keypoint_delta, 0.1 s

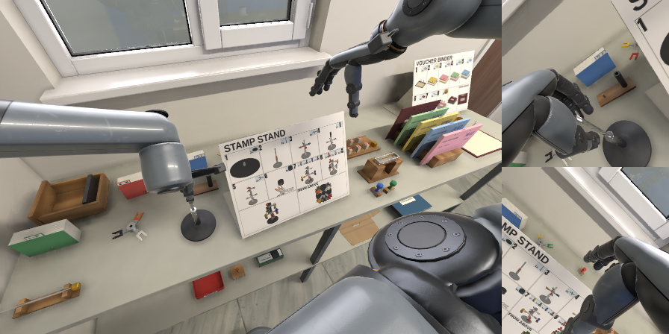R 195 242 457, 0 100 0, -49 0 87, 96, tips 17 -13 122, 29 106 124, 6 107 125, -18 107 121. L -166 443 338, 1 100 0, 44 0 -90, 26, tips 17 -26 124, 25 -68 125, 6 -68 125, -13 -40 67. Base. Camera 620, 0 72 70, 100 0 0

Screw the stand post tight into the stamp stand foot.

R500500500 L501500502515500507479500491t500500500i500500500m500500500r500500500 B500500500
